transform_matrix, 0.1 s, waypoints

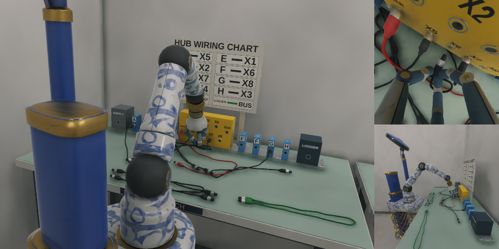R 629 197 55, 36 10 -93, 23 -97 -1, 7, tips 0 -15 147, 7 9 144, -5 6 143. Base. Camera -480 -447 545, 80 51 -31, 55 -83 6
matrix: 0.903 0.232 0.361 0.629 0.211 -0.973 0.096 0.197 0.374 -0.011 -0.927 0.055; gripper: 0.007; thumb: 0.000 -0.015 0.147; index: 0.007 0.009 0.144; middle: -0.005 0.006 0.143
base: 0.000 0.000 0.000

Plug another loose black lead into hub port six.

matrix: 0.902 0.235 0.363 0.628 0.214 -0.972 0.096 0.197 0.375 -0.009 -0.927 0.056; gripper: 0.000; thumb: 0.000 -0.001 0.140; index: 0.000 0.000 0.139; middle: 0.001 -0.001 0.138
